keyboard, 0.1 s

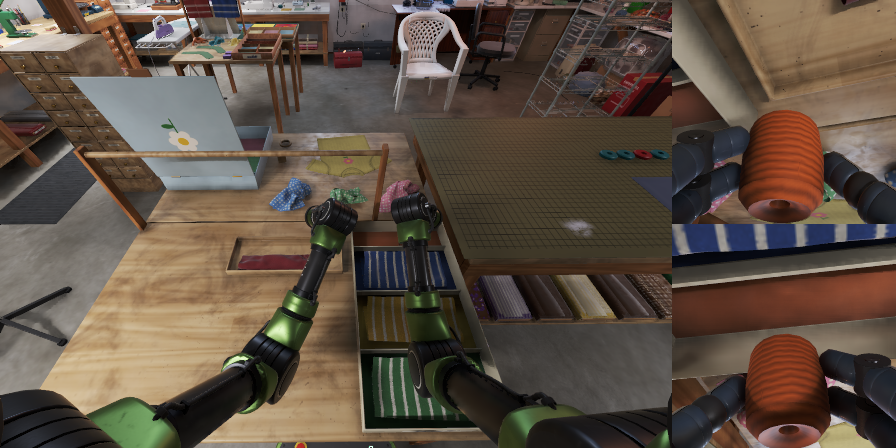R 251 652 577, 0 85 52, -100 0 0, 38, tips 0 -27 145, 12 28 146, -12 28 146. L -20 644 565, 20 85 49, -93 0 38, 39, tips 0 28 145, 12 -27 146, -12 -29 146. Base. Head 0 48. Camera 781, 0 74 67, 100 0 0

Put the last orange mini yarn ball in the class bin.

R> x14 L> x15 B 0 -10 0.0
